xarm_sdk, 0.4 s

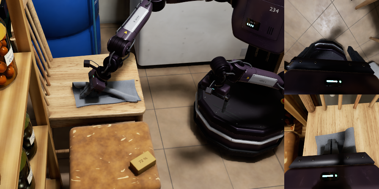R 690 -509 477, 47 -43 -77, -67 -74 0, 2. L 372 -46 462, 0 0 -100, 0 -100 0, 110. Camera 1468 343 1586, -59 -41 -70, -60 80 3
right.set_servo_cartesian([690.3, -508.9, 476.9, 179.8, -39.9, -42.2])
right.set_gripper_position(19)
left.set_servo_cartesian([372.1, -45.6, 461.8, -179.9, 0.1, 0.0])
left.set_gripper_position(850)

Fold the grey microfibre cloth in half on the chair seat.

right.set_servo_cartesian([687.2, -506.5, 490.3, 179.8, -39.9, -42.3])
right.set_gripper_position(0)
